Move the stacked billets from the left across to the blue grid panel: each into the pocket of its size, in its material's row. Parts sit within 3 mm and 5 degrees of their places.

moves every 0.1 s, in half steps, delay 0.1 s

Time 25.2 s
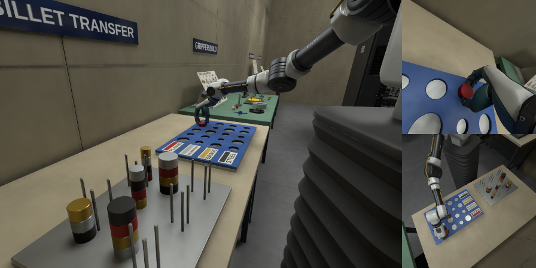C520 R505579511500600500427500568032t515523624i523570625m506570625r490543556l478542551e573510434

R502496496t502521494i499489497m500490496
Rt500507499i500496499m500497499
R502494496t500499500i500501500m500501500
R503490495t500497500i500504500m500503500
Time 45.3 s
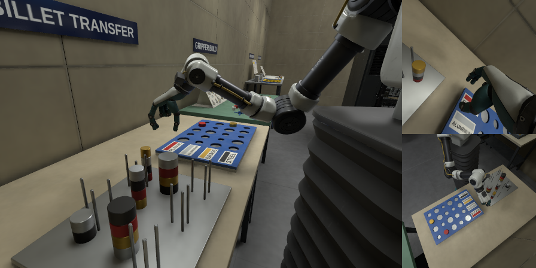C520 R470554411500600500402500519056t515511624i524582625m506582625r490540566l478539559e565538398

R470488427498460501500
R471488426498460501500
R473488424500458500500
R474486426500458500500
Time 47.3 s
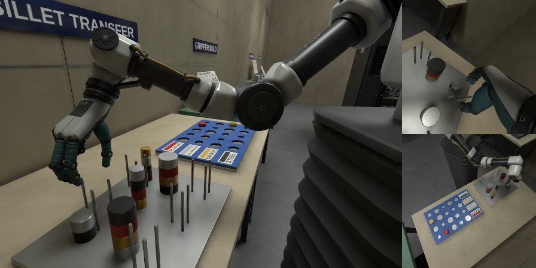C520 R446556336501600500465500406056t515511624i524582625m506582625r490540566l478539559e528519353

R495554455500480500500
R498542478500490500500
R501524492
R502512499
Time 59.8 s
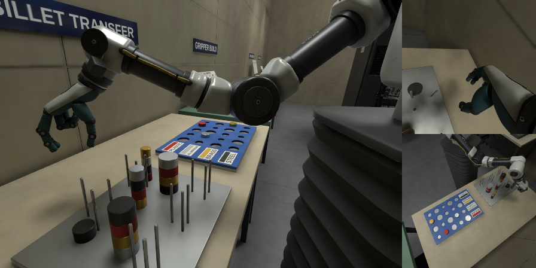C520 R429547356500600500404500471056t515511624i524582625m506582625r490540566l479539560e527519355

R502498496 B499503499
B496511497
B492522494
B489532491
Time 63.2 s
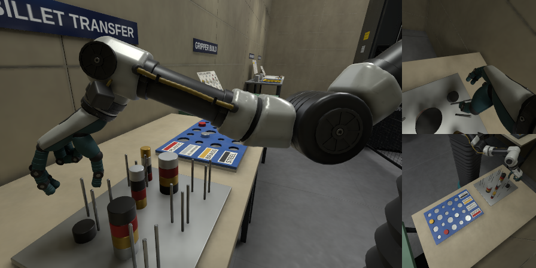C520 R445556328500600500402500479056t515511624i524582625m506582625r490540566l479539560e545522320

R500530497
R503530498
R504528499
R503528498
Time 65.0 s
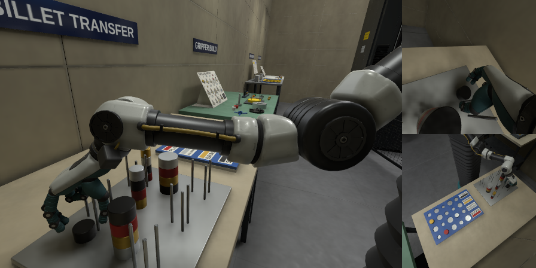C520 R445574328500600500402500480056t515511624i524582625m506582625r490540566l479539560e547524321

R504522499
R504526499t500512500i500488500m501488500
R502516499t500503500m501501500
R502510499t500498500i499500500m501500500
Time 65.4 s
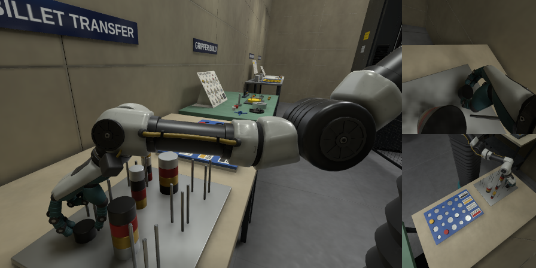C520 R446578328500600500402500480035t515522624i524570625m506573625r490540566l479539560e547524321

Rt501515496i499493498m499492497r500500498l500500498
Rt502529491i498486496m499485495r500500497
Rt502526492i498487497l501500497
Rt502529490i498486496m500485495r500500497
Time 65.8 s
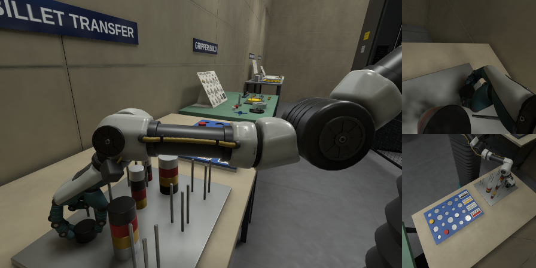C520 R446580328500600500402500480031t516524624i524569625m506572625r490540564l478539558e547524321

R502490499r500500497l501501497
R503470498t502530490i498484496m500483495r500500497
R503444498r500500497l500500498
R502410499t502533488i498482495m499481494r500500497l500500498
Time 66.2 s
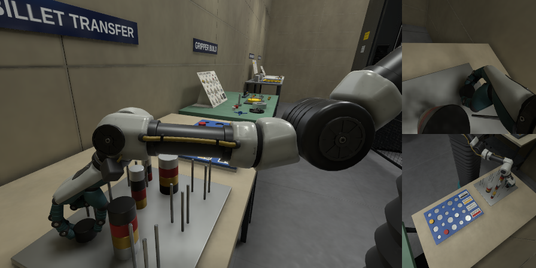C520 R446577328500600500402500480031t516525624i524568625m506572625r490540561l479540555e547524321

R502388499t503534487m499481493l500500498
R502378499i497482494r500501497l500501498
R504386502500498500500t502530489i497484495m500482493l500501498
R521414524500488500500t501528491i497486496m500483494
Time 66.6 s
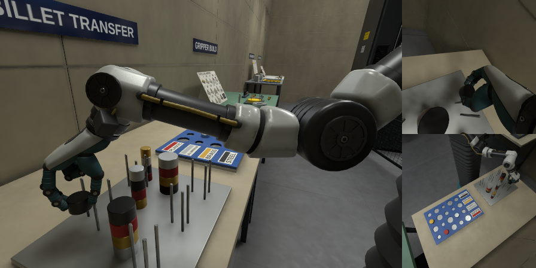C520 R446557328500600500402500480030t516525624i524568625m506572625r491540558l479541553e545522320

R545444551502478499500t501526491i498487496m500485494r499501499l500501499
R564468574502470499500t501525492i498488496m500486495l500501499
R574480587500466500500t501523493i498489497r499502499
R578488591499466498500t501522493m500487495
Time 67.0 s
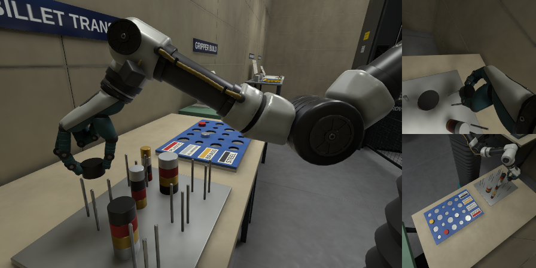C520 R454547339500600501406500465031t515524624i524568625m506572625r490541556l478542551e549526332

R581494592499466498500
R579496590499468498500
R581496592500470500500t501525492i498488496m500486495
R579496593500472500500t502527491i498487496m499485495
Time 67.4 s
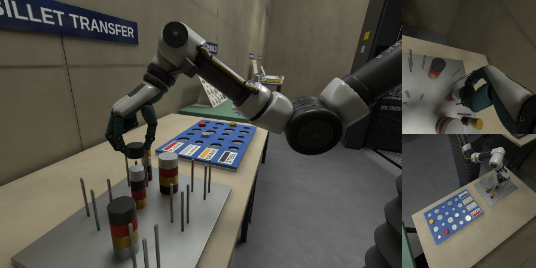C520 R470546357500600500416500446031t515524624i524568625m506572625r490543556l478542551e560529354

R580496595499474498500t502528491
R579498593499476498500t502529490i498486496m499484494
R578500591499478498500m500484494
R579512590500480500500
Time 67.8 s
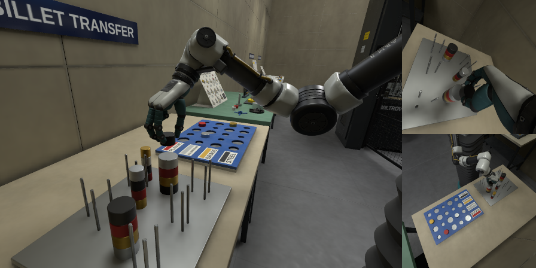C520 R485546375500600501427500432030t515524624i524567625m505572625r490543556l478542551e575524377

R578522589498482501500
R577530587498484501500
R575530588500484500500
R575530588500486500500t502528491i498487496
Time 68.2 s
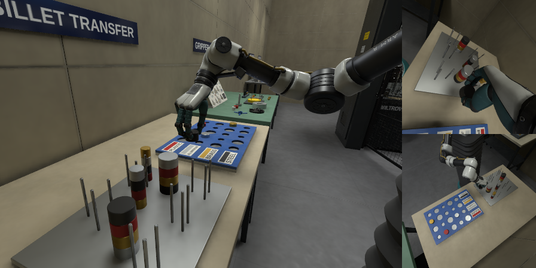C520 R500552393499600500436500423030t515524624i524567625m506572625r490543556l478542551e591513393

R574528587500488500500
R575530588500490500500
R574530587502492499500
R574530587500494497500t502527491m500485494
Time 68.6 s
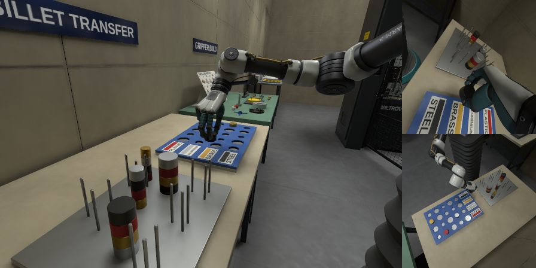C520 R515559411499600500442499418030t515524624i524567625m506572625r490543556l478542551e599503400

R576530585500496497500
R574534584500496500500
R570538582
R559540568
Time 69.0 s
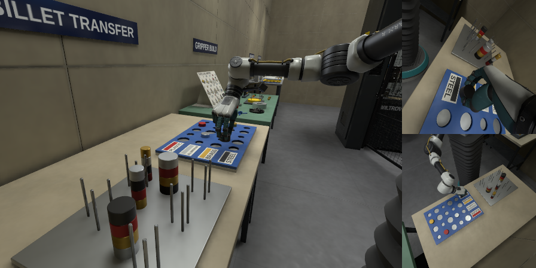C520 R530566429500600500445500417030t515524624i524567625m506572625r490543556l478542551e600501401

R545538546
R523530520
R510518503
R501508494
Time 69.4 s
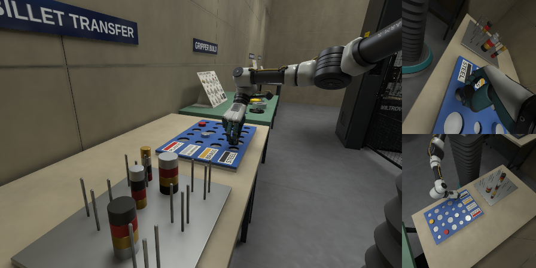C520 R537573437500600499445499416030t515524624i524567625m506571625r490543556l478542551e595503400

hold
R502496496
hold
hold
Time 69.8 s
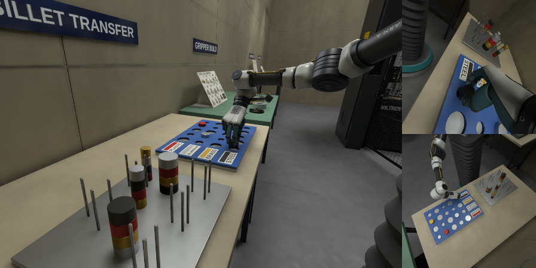C520 R537575437500600500445500416030t515524624i524567625m506571625r490543556l478542551e594504399

R501494494
hold
R502494493
R507496492
R508498494
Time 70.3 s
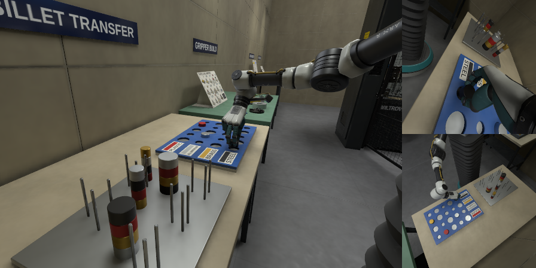C520 R537575437500600500445500416030t515524624i524567625m506571625r490543556l478542551e594504399

R506498495
R503500495
R501504494
R501506494
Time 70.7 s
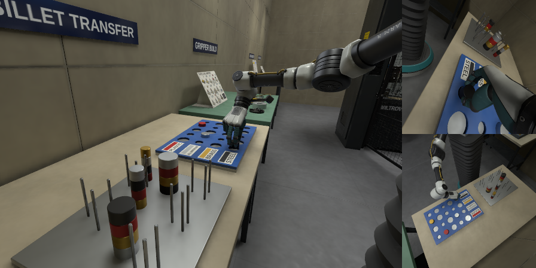C520 R538577437500600500445500416030t515524624i524567625m506571625r490543556l478542551e594505399

R501508494
R503506495
R503504495
R502500496
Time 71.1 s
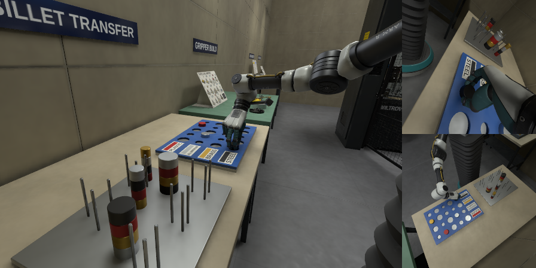C520 R538579437500600500445500416030t515524624i524567625m506572625r490543556l478542551e592506398

hold
hold
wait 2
Rt501520495i498491498m501489497
Rt500506499i500497499m500497499
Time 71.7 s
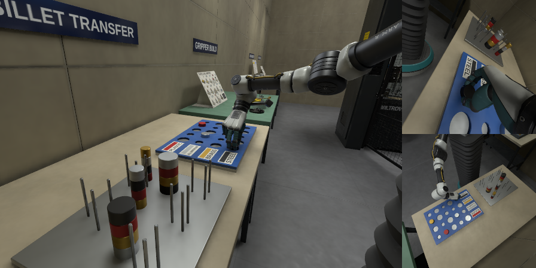C520 R538580437500600500445500416031t515524624i524567625m506572625r490543556l478542551e591506397

R503492495t500499500i500501500m500501500
Rt500497500i500503500m499503500
Rt500494500i500506500m500505500
R502490496t500484500i500518500m500516500r500497503l500500503
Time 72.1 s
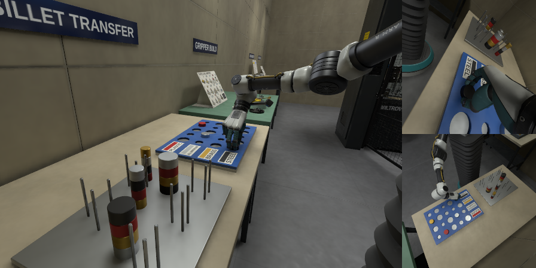C520 R538579437500600500445500416037t515521624i524571625m505575625r490543556l478542551e592506397

R502472496t500486500i500516500m501513500r500498506l501498505
R499454493t500491500i500510500m501507500r500499505l501497505
R484442474500498500500r500500503l501498505
R467442449500496500500m500498500r500500502l500500503
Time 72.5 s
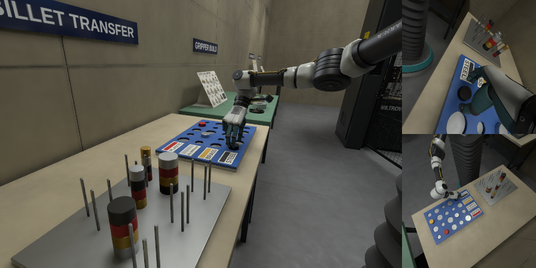C520 R537573436500600500445500416064t515508624i524586625m506586625r490541561l479539556e597503400

R449448426500494500500t500501500r500500502l500500502
R440456415500494500500r500500502l500500502
R435462409r500500502
R435464409498498501500r500500502
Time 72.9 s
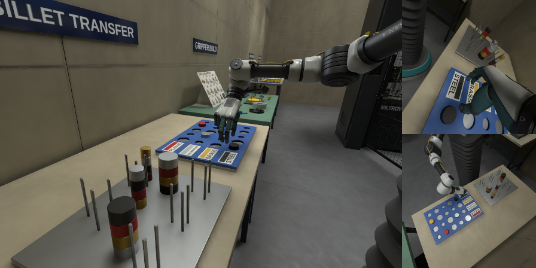C520 R525564421501600501449501414062t515508624i524585625m506585625r490540564l478539559e601502401

R437466407498498501500r500500502
R437468407
R438468406500502500500
R440466405500504500500
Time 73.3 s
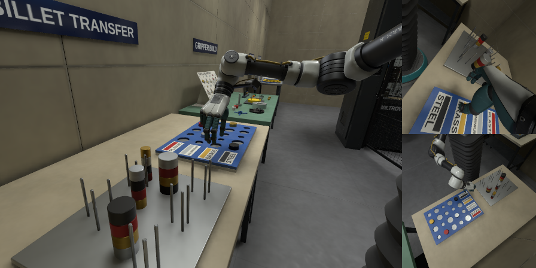C520 R513558403500600500449500414062t515508624i524585625m506585625r490540566l478539559e596509396

R441466404500506500500
R442468405500506500500
R442470405500508500500
R443472402501510502500
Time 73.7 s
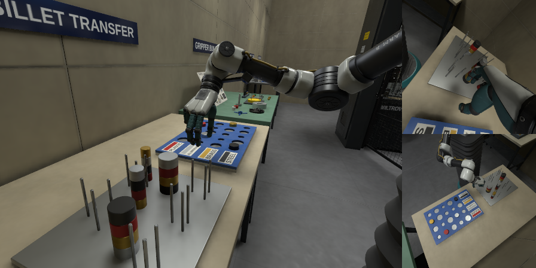C520 R501552385501600500445500416062t515508624i524585625m506585625r490540566l478539559e586519387

R443478400501512502500
R445488398500512500500
R446494397498514501500
R448496396500516500500
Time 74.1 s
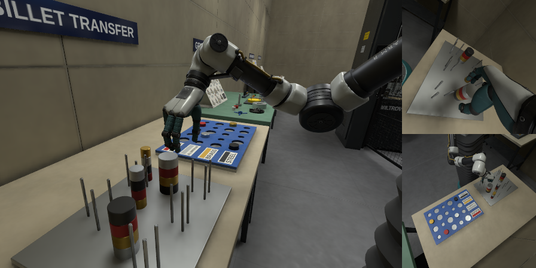C520 R489550365500600500438500421062t515508624i524585625m506585625r490540566l478539559e574529370

R451494396500518500500
R449492395500520500500
R452494395501522502500
R454494394501524502500
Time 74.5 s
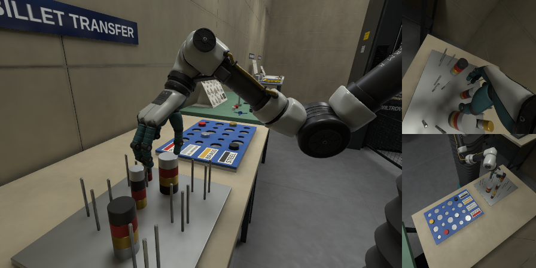C520 R479549345500600499428500431062t515508624i524585625m506585625r490540566l478539559e563534346

R455498395501526502500
R457502398501526502500
R466512412501522502500
R476520435500516500500
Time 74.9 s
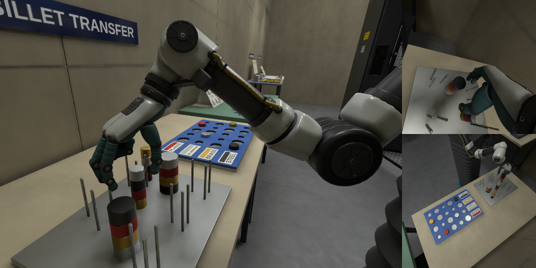C520 R470550325500600500417500444062t515508624i524585625m506585625r490540566l478539559e558534323

R488522466502510499500
R497518487
R500510497
R503504498
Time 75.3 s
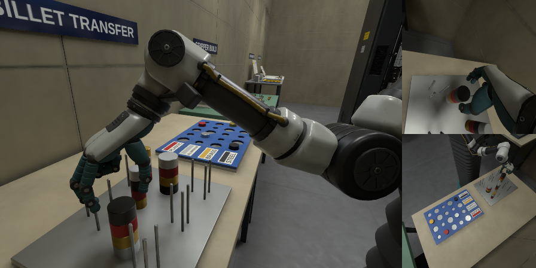C520 R468554321501600500415501448062t515508624i524585625m506585625r490540566l478539559e558533318

hold
R502498496
hold
R502498499
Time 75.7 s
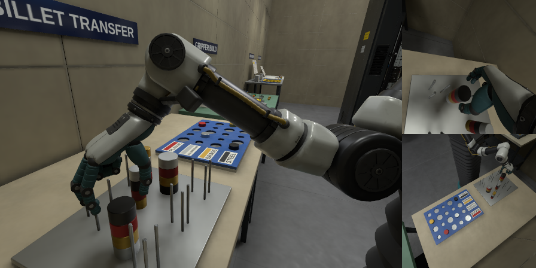C520 R468555321501600500415501447062t515508624i524585625m506585625r490540566l478539559e558534318

hold
hold
hold
R502498499
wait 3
R501510502t500512500i500488500m500488500
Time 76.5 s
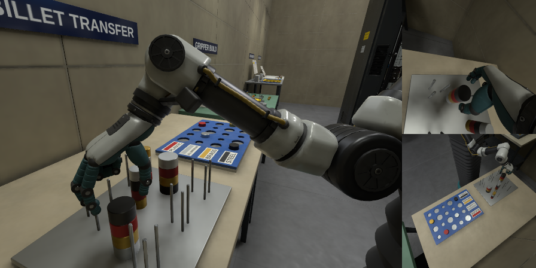C520 R468555321501600500415501447062t515508624i524585625m506585625r490540566l478539559e558534318

R502522503
R504524502t500512500i500488500m500488500
R503514500t500509500
R502508499t501506499m500496499
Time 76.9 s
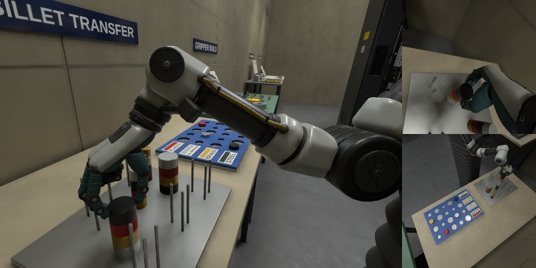C520 R468559322500600500415500447041t515519625i524574626m506574626r490540566l478539559e560535319

Rt502523494i498488497m500488496r500500498l501500498
Rt504539485i497480494m499481492r500500497
Rt505543482i497477493m499479491l501500497
Rt505544482i497475493m500477491r500500497
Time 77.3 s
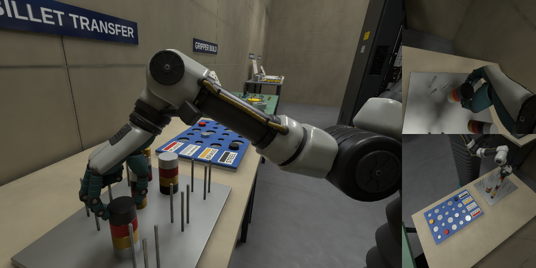C520 R468560322500600500415500447037t515521624i524573625m505573625r490540563l479539557e560535319

R503496500r500500497l501500498
R503480508500502500500l500500498
R505460519500506500500t504541483i497476493m499478492r500500497l500500498
R507442551500516503500t504538486i497479494m499480493l500500498
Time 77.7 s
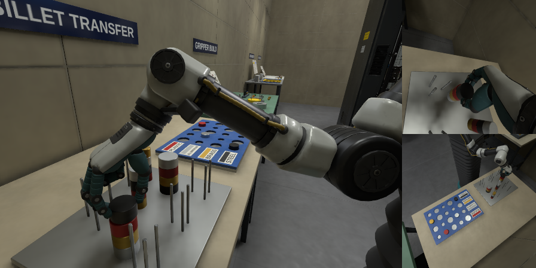C520 R468557324501600500414501449037t515521624i525573625m507573625r490540560l479540555e559535320

R514438581501526502500t503534488i497481495m499482494r500501497l500501498
R518446603500534500500t503531490i497483496m499484495l500501498
R520456609500536500500t503529491i497484496m499485495r500501498l500501498
R523472612500538500500t503528492r500501498l500501498
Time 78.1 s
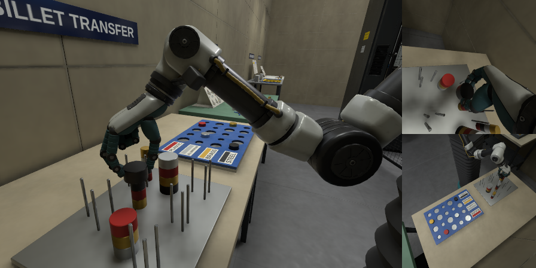C520 R471547343500600500405500468037t515521624i524573625m505573625r490541557l478541552e561535334

R526486613500538500500t503527492i498485496m500486495
R528492613500538500500r500501499l500501499
R531494613500538500500t503529491i498484496m501485495r499502499
R536494612503538500500t503532490i498482496m500484495
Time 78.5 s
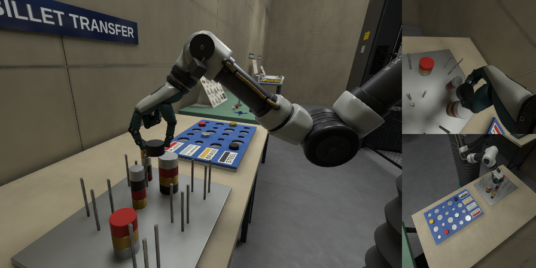C520 R476546365500600499400500493038t515520624i524573625m506572625r490542556l478542551e568535352

R538496613503538500500t503534488i497481495m500483494
R539500610500540500500t503535488m500482494
R542504610500540500500t503534489m500483494
R545512608502540499500
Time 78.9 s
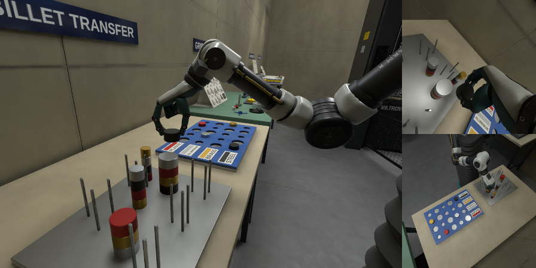C520 R484547388500600499402500520037t515520624i524573625m506572625r489543555l478542551e579532369

R548514605503538500500
R551514605501538502500
R552514604500540500500t503533489i498482495
R557514603500540500500
